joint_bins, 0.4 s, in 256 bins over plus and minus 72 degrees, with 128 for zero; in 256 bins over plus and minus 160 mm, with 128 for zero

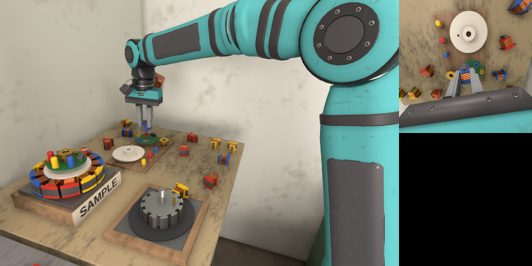R joints 12 12 92 0 76 55, 759 -147 100, 0 0 -100, 92 40 0, 20. Base. Camera 215 364 408, 49 -77 -42, -83 -56 6

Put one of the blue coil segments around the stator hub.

121 116 142 128 126 116 0 128 128 128
